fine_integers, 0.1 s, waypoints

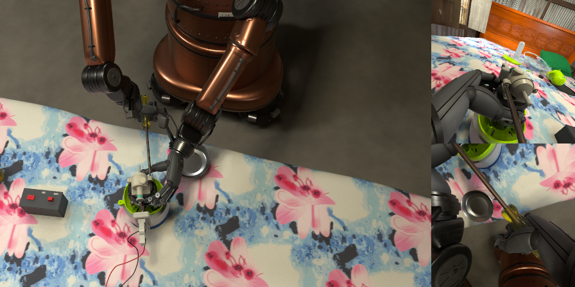R 569 -10 152, -34 85 -39, 13 -37 -92, 0, tips 15 42 99, 18 33 54, 5 32 54, -8 29 52. L 773 -5 138, 55 -76 -35, -81 -59 -1, 56, tips 13 -4 106, 18 -72 105, 3 -72 105, -11 -76 102. Camera 1172 264 1273, -44 -11 -89, -25 97 1
56943,-1041,15234,-19511,-3576,2601,0,1513,4191,9884,1760,3286,5421,529,3187,5401,-790,2902,5161,77277,-508,13763,19851,-10168,13851,5553,1321,-366,10576,1774,-7152,10547,349,-7205,10509,-1072,-7571,10229

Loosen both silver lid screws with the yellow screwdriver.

57262,-1524,14244,-21677,-3928,2369,0,1533,4351,9831,1795,3532,4751,491,3433,4834,-822,3303,4928,77229,-543,13747,19866,-10116,13850,4076,1512,-4543,9770,1729,-4523,10054,374,-5913,10261,-957,-6888,10193
